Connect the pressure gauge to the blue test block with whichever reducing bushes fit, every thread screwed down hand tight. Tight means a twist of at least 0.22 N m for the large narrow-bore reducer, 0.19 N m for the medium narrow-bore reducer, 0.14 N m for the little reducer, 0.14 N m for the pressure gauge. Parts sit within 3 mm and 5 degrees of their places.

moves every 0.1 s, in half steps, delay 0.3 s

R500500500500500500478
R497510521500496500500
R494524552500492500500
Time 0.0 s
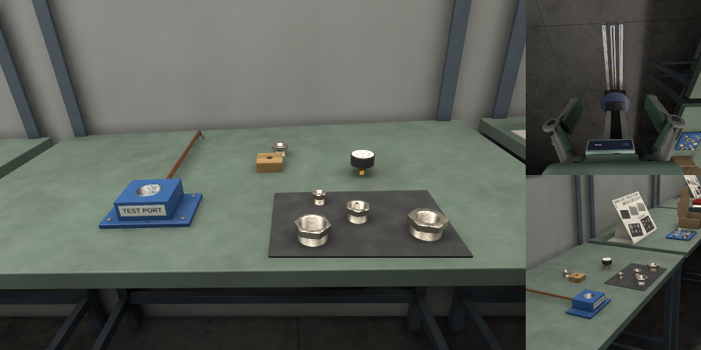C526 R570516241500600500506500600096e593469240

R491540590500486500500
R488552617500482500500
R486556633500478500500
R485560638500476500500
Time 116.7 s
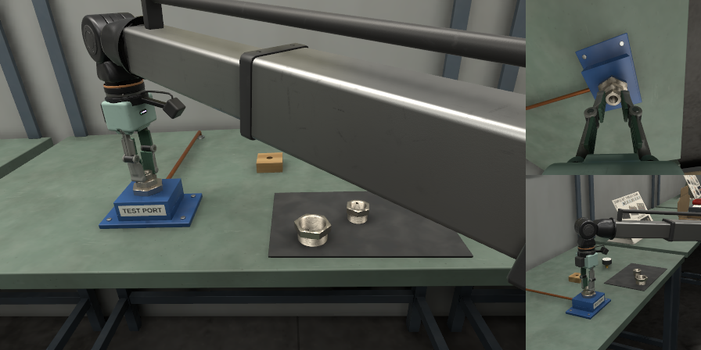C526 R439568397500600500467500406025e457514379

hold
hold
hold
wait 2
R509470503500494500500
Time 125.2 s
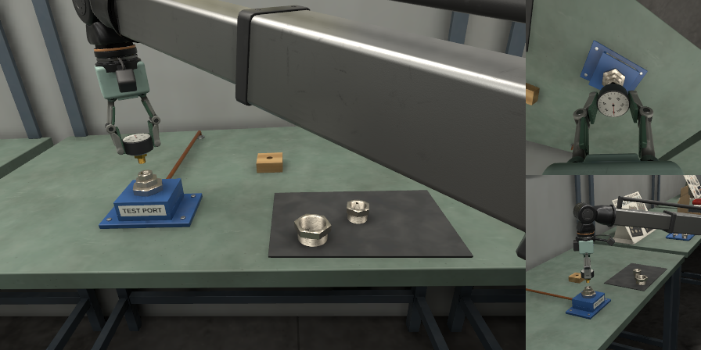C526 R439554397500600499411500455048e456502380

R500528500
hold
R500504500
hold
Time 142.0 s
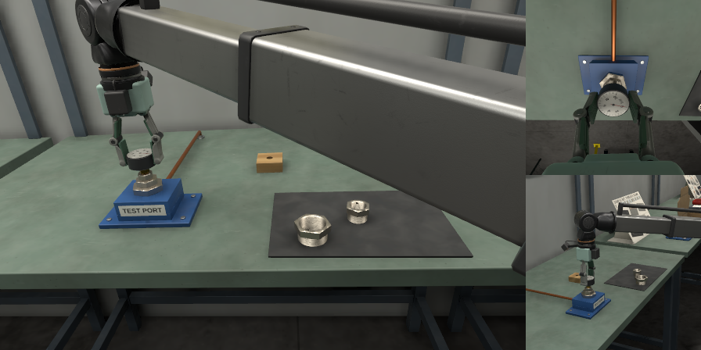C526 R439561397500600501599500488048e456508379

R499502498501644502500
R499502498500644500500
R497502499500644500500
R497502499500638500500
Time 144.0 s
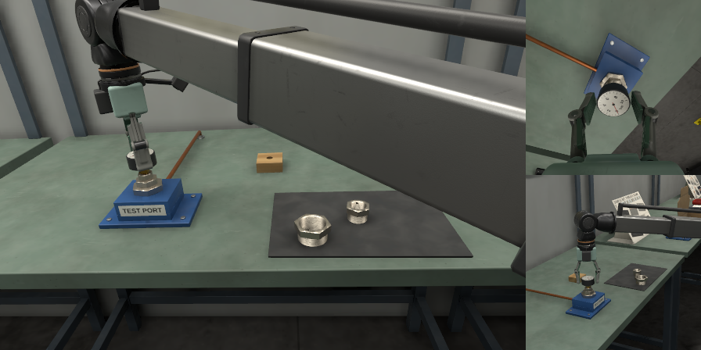C526 R439561397500600500554500416058e456508379

R500500500500352500500
R500500500500352500500
R500500500500352500500
R500500500500354500500
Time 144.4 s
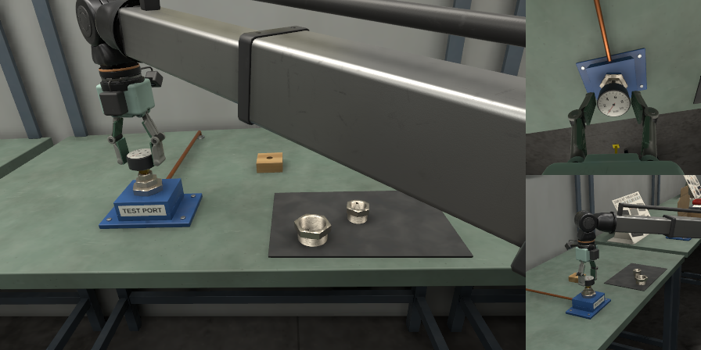C526 R439561397500600501599500489058e457508379

R500500500500354500500
R500500500500354500500
R500500500502352499500
R500500500502352499500
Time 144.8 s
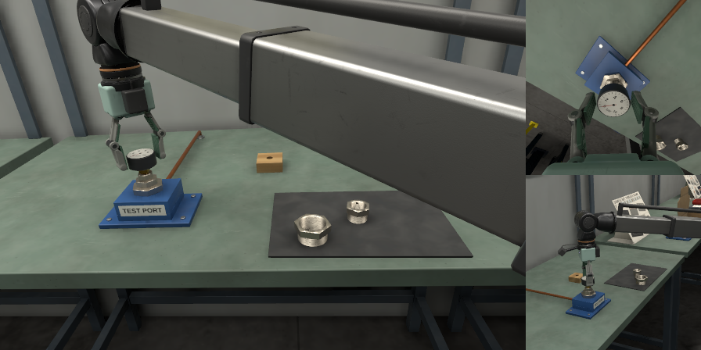C526 R439561397499600500571500570058e457508379

R500500500500352500500
R500500500500352500500
R500500500500354500500
R500500500500354500500
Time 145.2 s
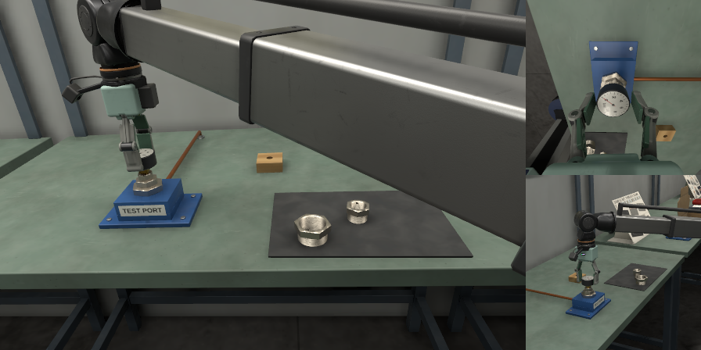C526 R439561397499600500490500600058e457508379

R499500498500354500500
R500500500500352500500
R500500500500356500500
R500500500500370500460
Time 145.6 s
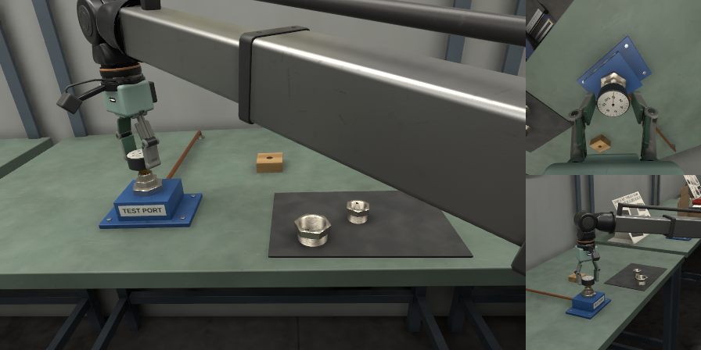C526 R439561397500600500417500555058e457508380

R500500500500410500460
R500500500500454500460
hold
hold
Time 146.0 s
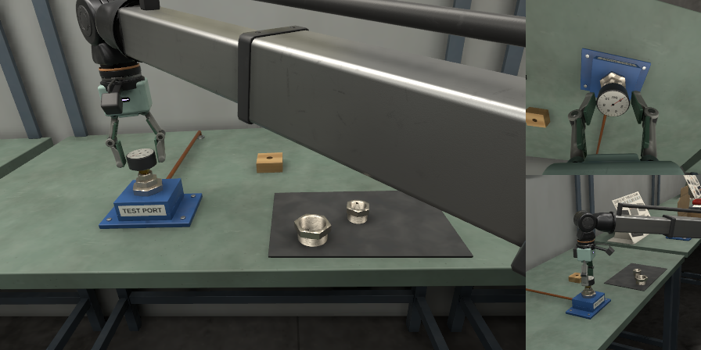C526 R439561397500600499404500473058e456508380

R500500500500500500460
R499500498500500500490
R500500500500500500490
R500500500500500500490
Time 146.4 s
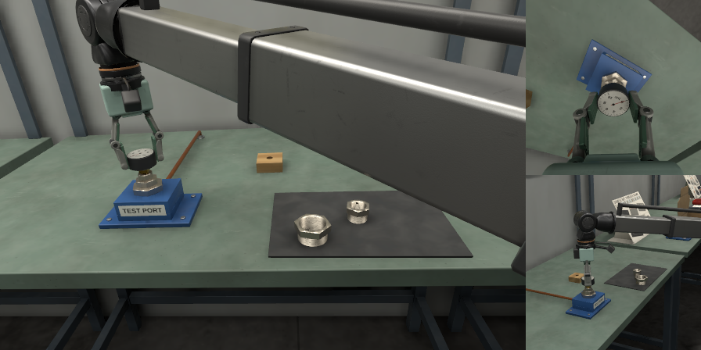C526 R439561397500600500411500454048e456508380

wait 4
R499500498500550500500
R499500498500598500500
R499502498500634500500
R500502500500642500500
R500502500500644500500
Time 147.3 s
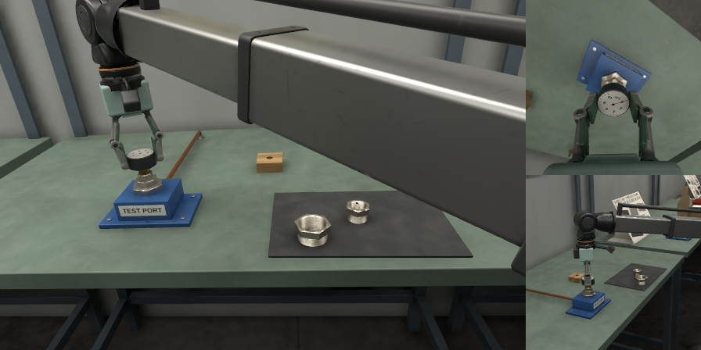C526 R439561397500600500409500459048e456508380

R500502500500646500500
R499502498500646500500
R499502498500646500500
R499502498500644500500
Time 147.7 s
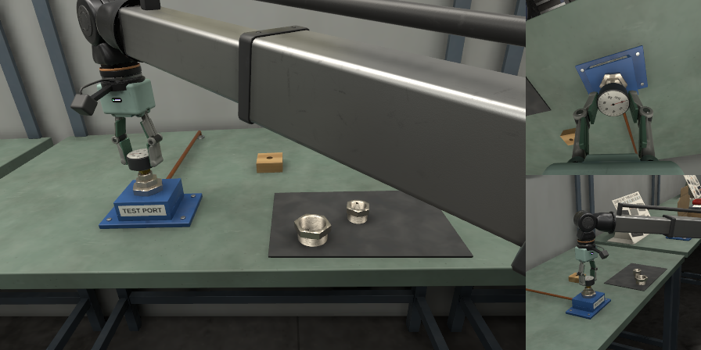C526 R439561397500600499408500540048e457508380

R500502500500644500500
R500502500500646500500
R500502500500646500500
R500502500500646500500
